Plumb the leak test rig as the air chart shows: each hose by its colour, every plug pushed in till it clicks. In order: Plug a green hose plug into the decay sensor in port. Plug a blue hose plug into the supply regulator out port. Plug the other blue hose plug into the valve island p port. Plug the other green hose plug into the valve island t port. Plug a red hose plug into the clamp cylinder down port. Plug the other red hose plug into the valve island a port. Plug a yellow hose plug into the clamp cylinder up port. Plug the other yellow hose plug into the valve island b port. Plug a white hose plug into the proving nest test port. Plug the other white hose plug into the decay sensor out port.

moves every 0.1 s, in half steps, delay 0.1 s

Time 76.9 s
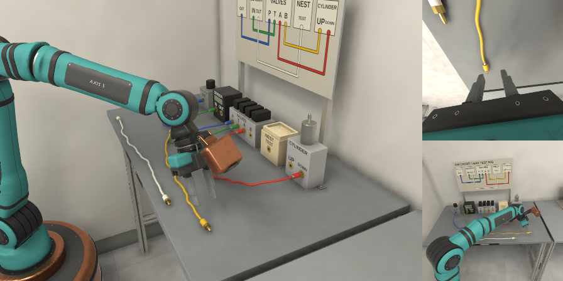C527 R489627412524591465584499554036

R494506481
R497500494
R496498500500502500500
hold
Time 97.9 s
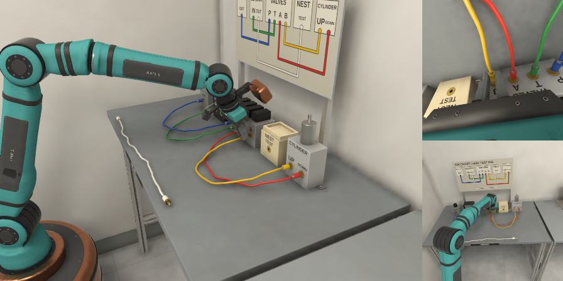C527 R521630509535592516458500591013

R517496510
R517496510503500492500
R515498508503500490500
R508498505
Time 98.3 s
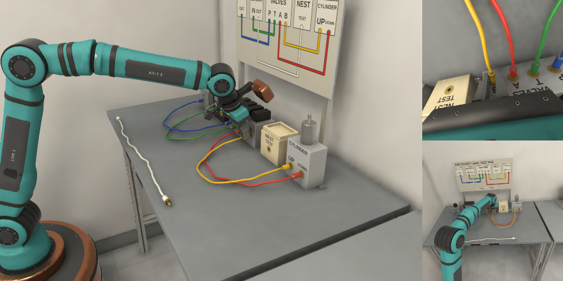C527 R522630509536592517458500591013

R502498502500500496500
R496498500498500500500
R494498497498500502500
hold
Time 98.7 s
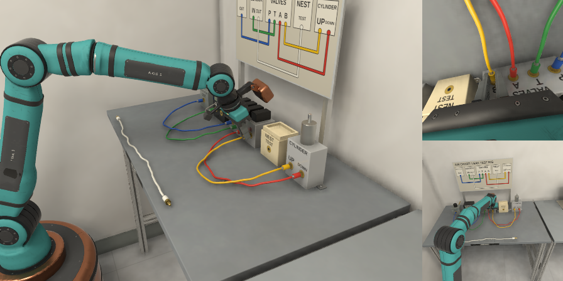C527 R522630509536592517458500591013

R496498500500500502500
hold
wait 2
R496498500500500500519
hold
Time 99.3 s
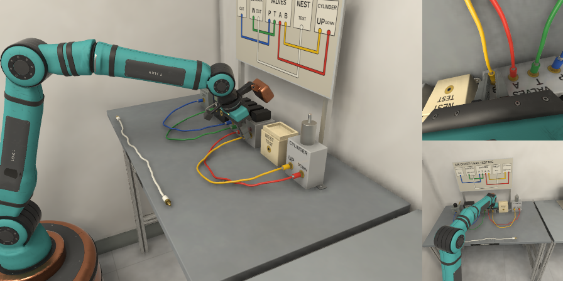C527 R522630509536592517458500591013

hold
hold
R494492499
R488476495
R477458486500504500500
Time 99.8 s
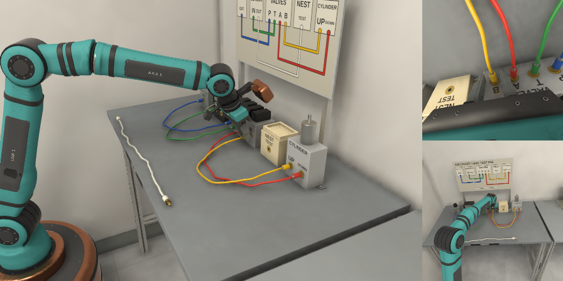C527 R522630509536592517458500591032

R461446466500512500500
R445446446500524500504
R435458427500536500500
R428474419500546500500
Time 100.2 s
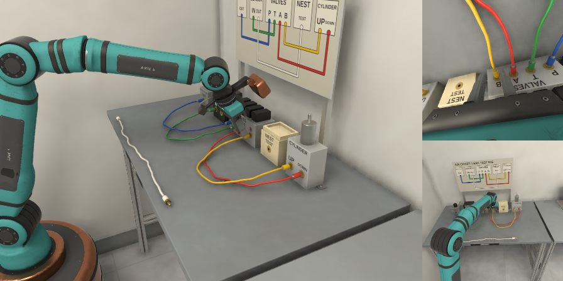C527 R517624505536592515463500593033

R426486414500550498500
R426494412498552498500
R426496410498552498500
R426498410498554500500
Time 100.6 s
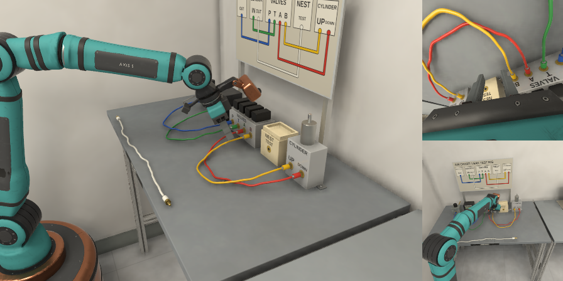C527 R506621491540592505488499599036

R424500410500554500500
R424498410500554500500
R426500410498552500500
R426498410498552500500
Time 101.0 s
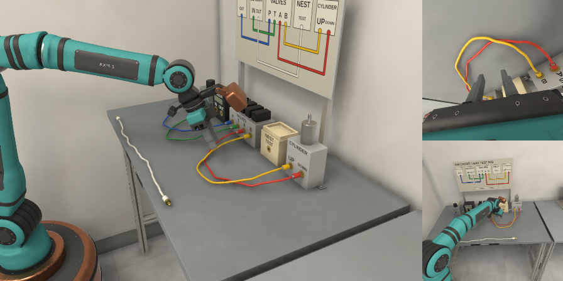C527 R495621477540591494518499598036

R428500411498552500500
R428498411498554500500
R428502411498554500500
R428502411498554500500
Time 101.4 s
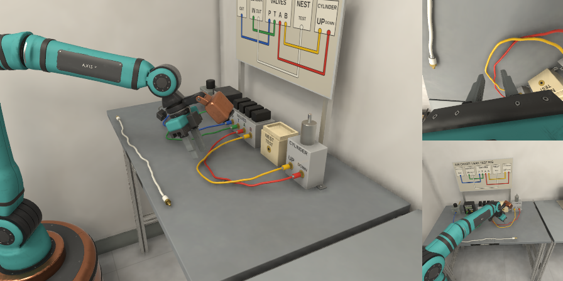C527 R483621462537591483546499589036

R428508411498552500500
R428514411496552500500
R430522413496554500500
R434528417498552500500
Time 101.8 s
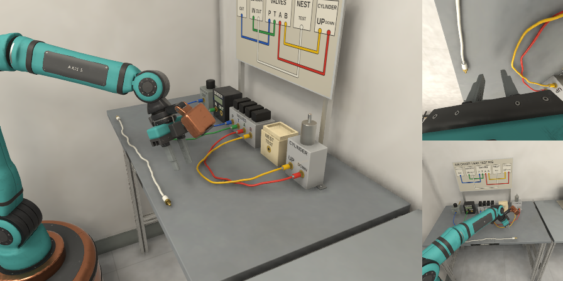C527 R472622447531591472570499572036

R445528430498546500500
R457524448498538502500
R475514469
R487506487498512502500
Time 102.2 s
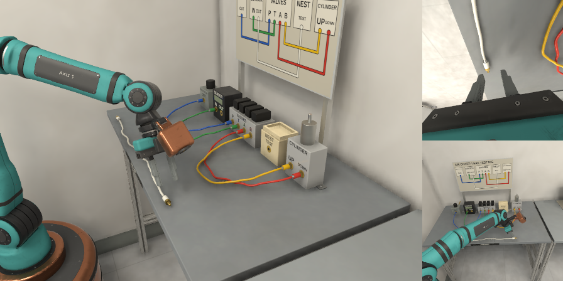C527 R463627436522591465586499551036

hold
hold
hold
hold
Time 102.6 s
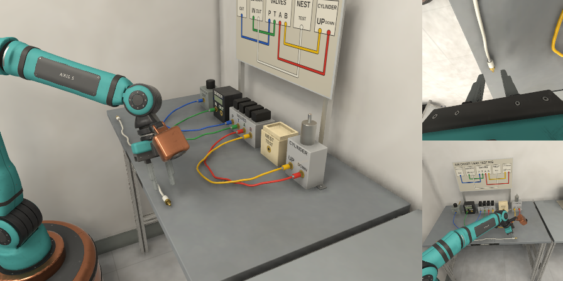C527 R462628434520591463589500546036

hold
R496522500
R496546500
R496558500
R498550500
R498532502
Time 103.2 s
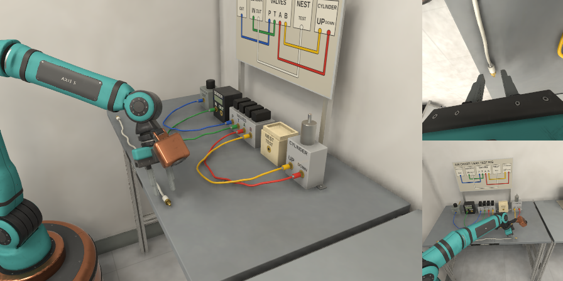C527 R462634434520591463589500546036

hold
R498504502
hold
R498498500500500500464
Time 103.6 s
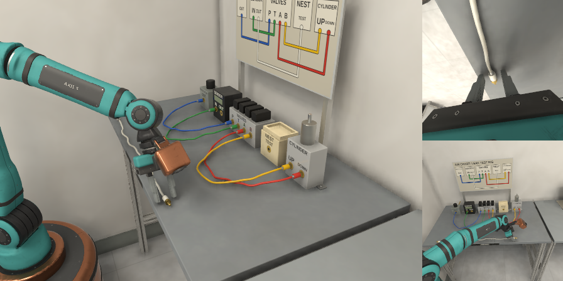C527 R462638434520591463589500546036

hold
hold
hold
hold
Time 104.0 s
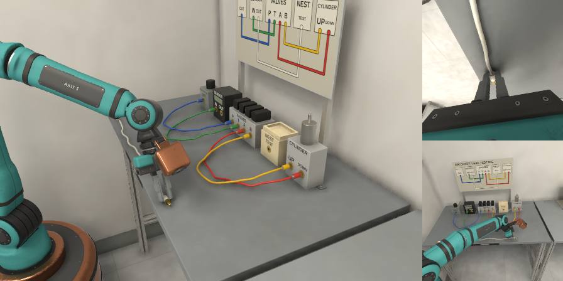C527 R462638434520591463589500546013

hold
R496474502500490500500
R498450502500478500500
R507422513500464500500
R524410524502456498500
R548422545502450498500
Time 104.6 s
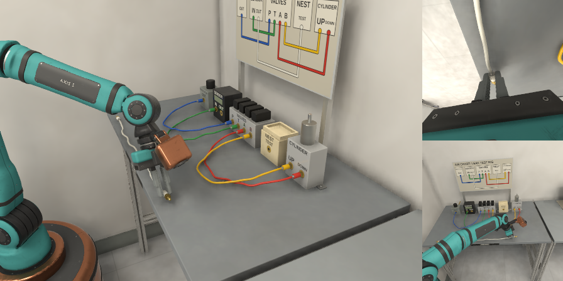C527 R462633434523591465584500555013

R569444559502448500500
R581470570500448500500
R587484573500448500500
R589492575502448498500
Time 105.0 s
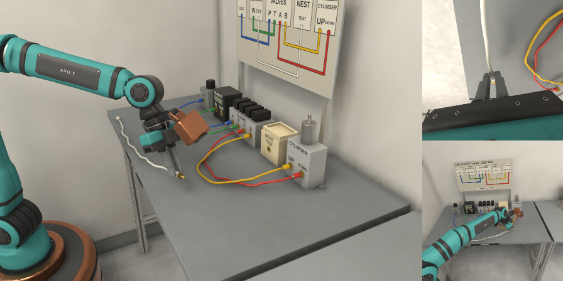C527 R471623442531591473565500576013

R591496573502448500500
R593496576502446500500
R593498576502446500500
R595498574502446500500
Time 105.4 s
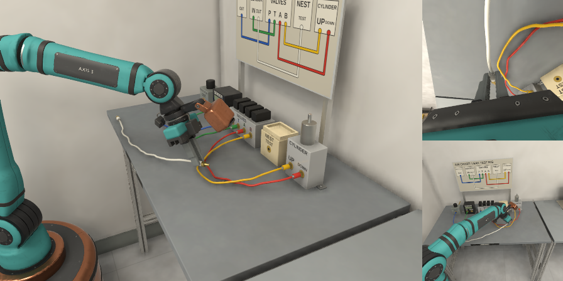C527 R486622454537591483541500591013

R595496574502448500500
R597496572502448500500
R597498572502448500500
R599500572502446500500
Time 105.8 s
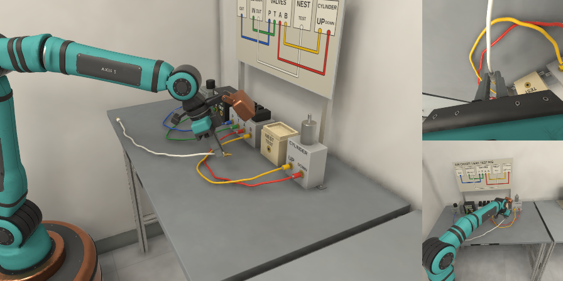C527 R502622465539592495512500599013

R599506572500446500500
R596524564500448500500
R589540553502448500500
R575546538502454498500
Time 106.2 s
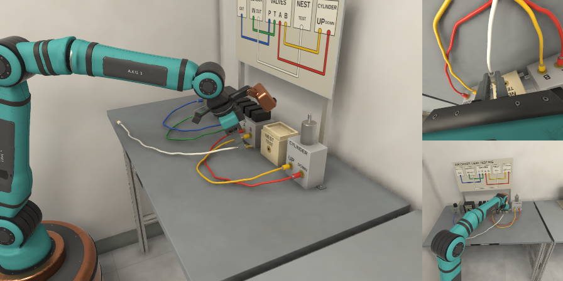C527 R518623477538592506483501598013

R556540522502460498500
R533524511500474498500
hold
hold
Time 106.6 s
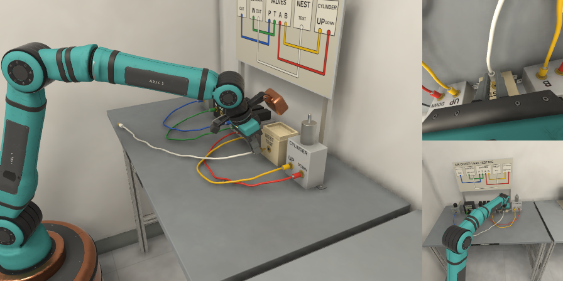C527 R529630481536592516460500592013

hold
hold
hold
hold
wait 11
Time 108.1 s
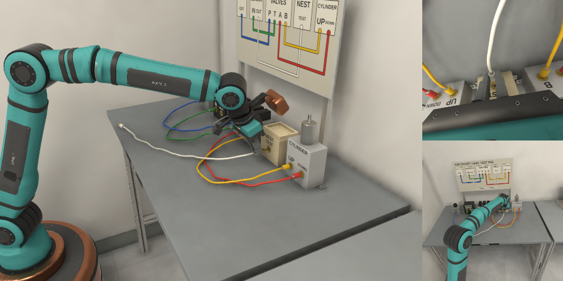C527 R529630481536592516458500591013

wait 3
R500496500500500502500
R502496500
R506496503
R508494505
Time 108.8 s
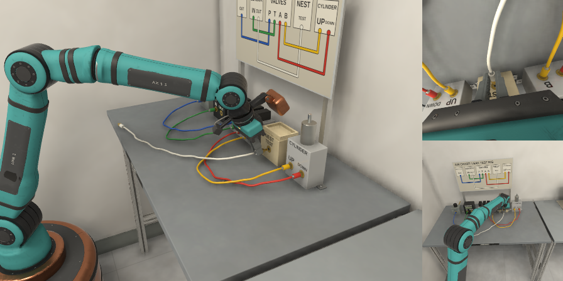C527 R530630481535592516458500591013

R509494507500498498500
R511494507
R513496507
R513498507502500498500
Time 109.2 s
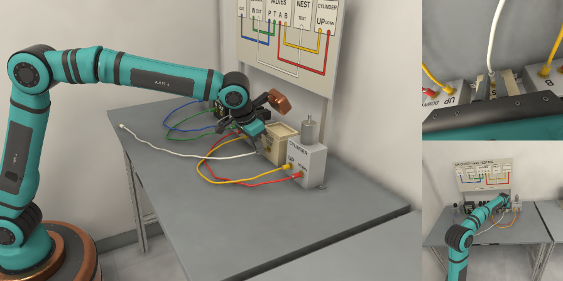C527 R531630482535592516458500591013

R513498507502500496500
R515498510
R515498508
R517498510
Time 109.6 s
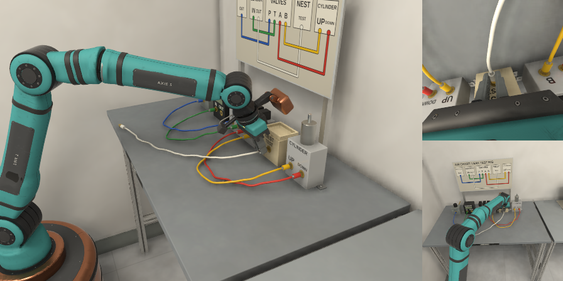C527 R533630483536592517458500591013

R517498510503500494500
R515498508503502490500
R506498505
R500498500500500496500
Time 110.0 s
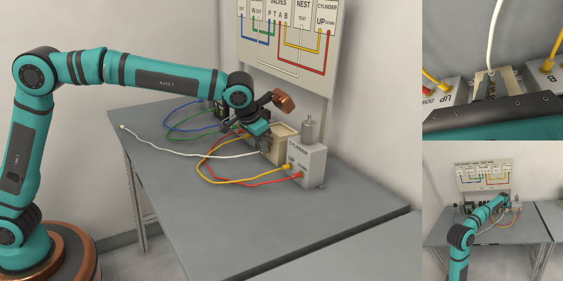C527 R534630483536592517458499591013

R496496498498500502500
R494496497498500504500
hold
hold
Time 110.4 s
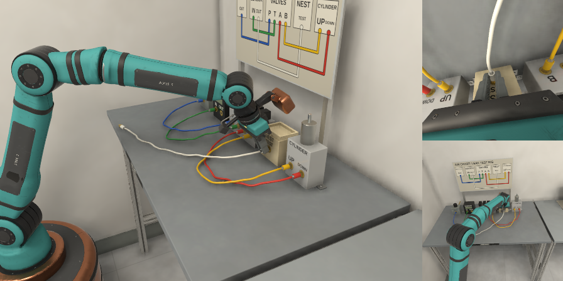C527 R534630483536592517458500591013

hold
R496498500500500500519
hold
hold
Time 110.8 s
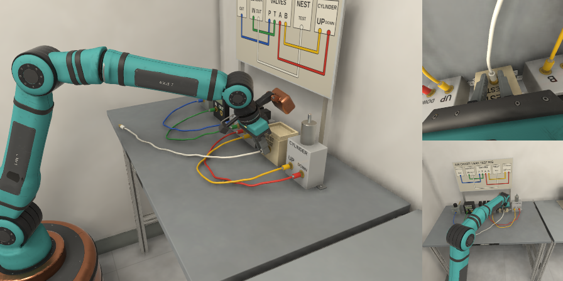C527 R534630483536592517458500591031

hold
R496494502
R488478503
R476458504500498500500
R448444515500490500500
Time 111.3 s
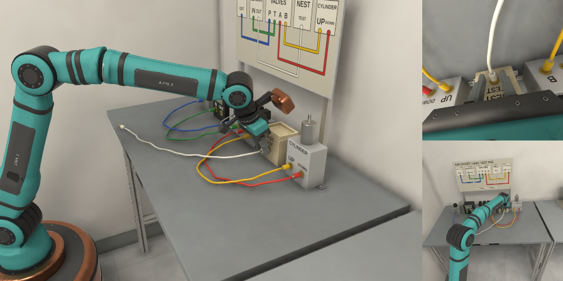C527 R534630483536592517458500591032

R421442530500480500504
R395456546500468500500
R384472555500458500500
R379488560500452500500
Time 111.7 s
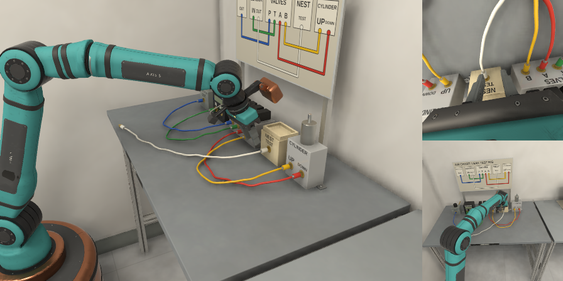C527 R523622487534592520450500587036

R379496564500450500500
R379498566502448500500
R379498566502448500500
R379498566502448500500
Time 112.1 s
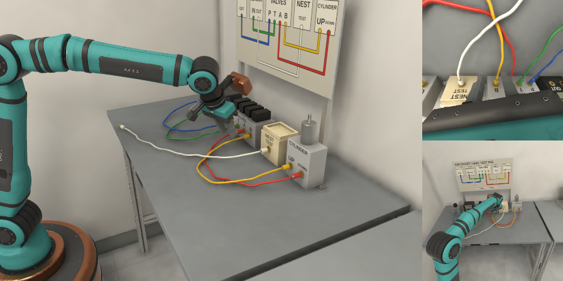C527 R505620497529592528429501570036

R379498566502448500500
R379500566502448500500
R379500568502448500500
R379500566500448502500
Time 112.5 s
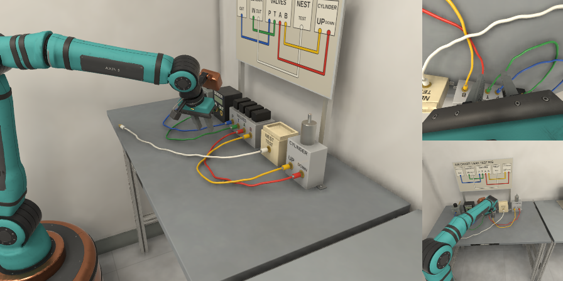C527 R486620507520591536412501547036

R379498568500448502500
R379498568502448502500
R379500568502448502500
R379500568502448500500
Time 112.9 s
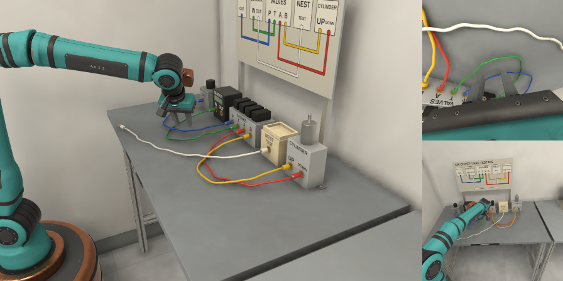C527 R467621518509591540402501520036

R379500568502448502500
R379498568502448500500
R379498568502448502500
R379500568502448502500
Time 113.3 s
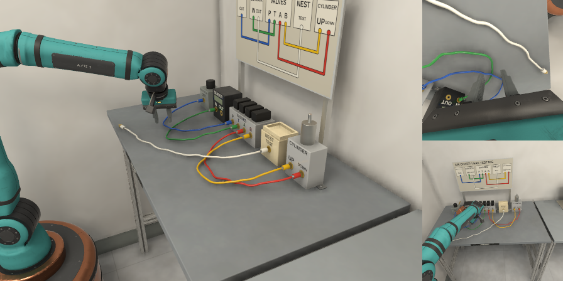C527 R448621529498591541400501492036

R381500569500448502500
R381506569500448502500
R381510569502448502500
R381520567502448502500
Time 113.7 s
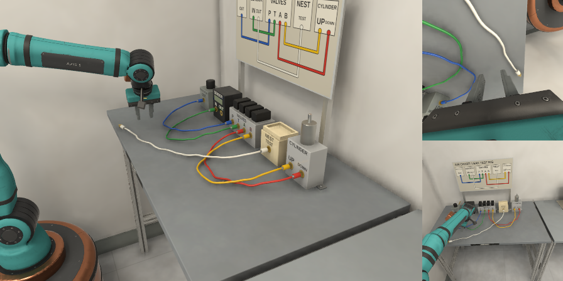C527 R429621540486591539407501464036

R385526565502450502500
R400530556502454502500
R421528544502460502500
R449520527500474502500
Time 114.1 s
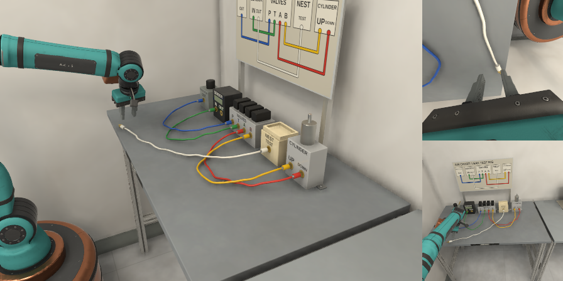C527 R410625550476591534420501440036

R473510513500486502500
hold
hold
hold
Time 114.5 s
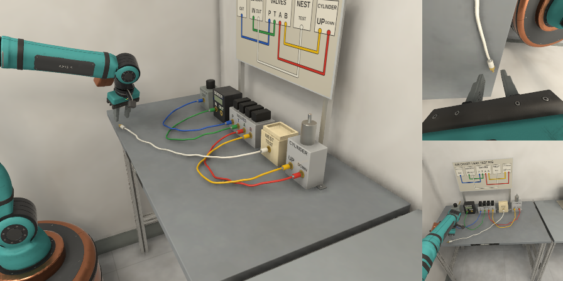C527 R404628554471591530428500431036

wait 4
R500498498
hold
hold
hold
R500524500
R500548500
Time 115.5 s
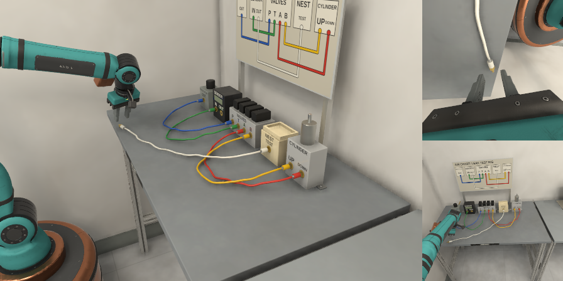C527 R404628554471591531428500431036

R500562500
R500554500
R498534498
hold
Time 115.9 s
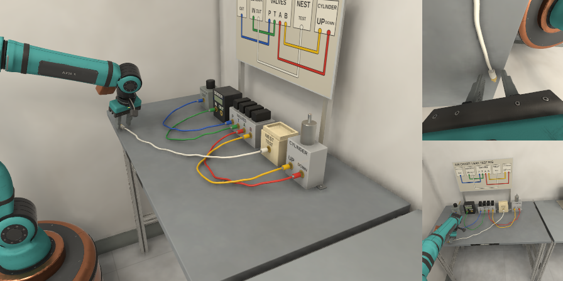C527 R405637554471591531428500431036

hold
R498500500
R500500500500500498464
hold
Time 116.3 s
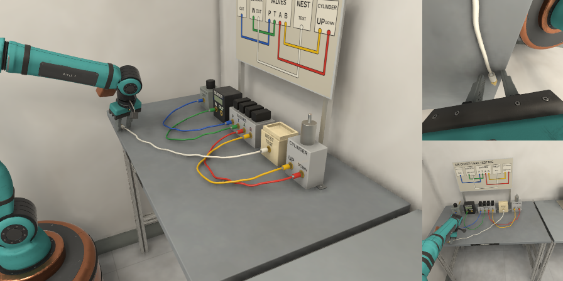C527 R404638554471591531428500431036

hold
hold
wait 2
R496478498500510500500
R496458496500520500500
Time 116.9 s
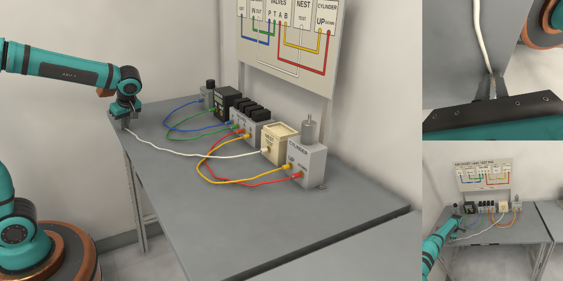C527 R405638554471591531428501431013

R507432493500534500500
R521418492500542500500
R545422492500548500500
R565438492500550500500
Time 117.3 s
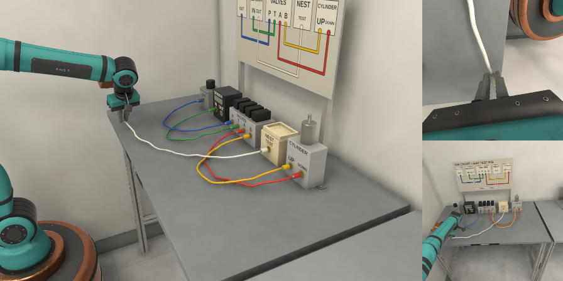C527 R406628553477591535416500445013

R583462492500552498500
R591480493500552498500
R595490495498552498500
R595494495498550498500
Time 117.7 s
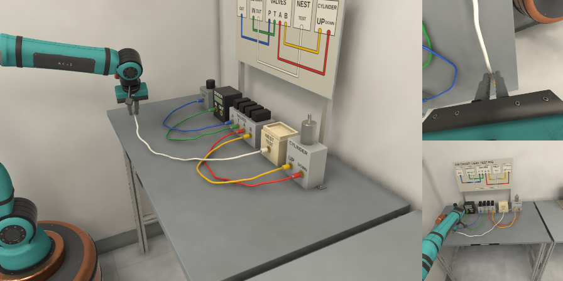C527 R420622552488591540404500471013

R597496497498550498500
R595498497500550498500
R597498499500552498500
R597498499500552498500
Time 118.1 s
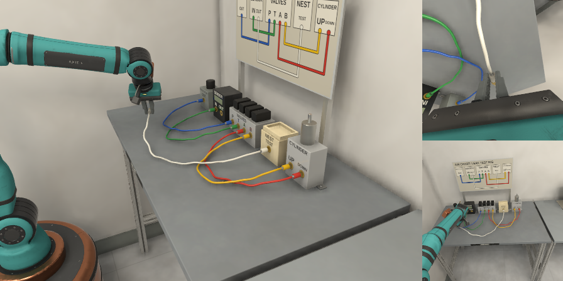C527 R435622552499591541400500499013

R596498501498552498500
R596498503498552498500
R596498505498552498500
R596496505498550498500
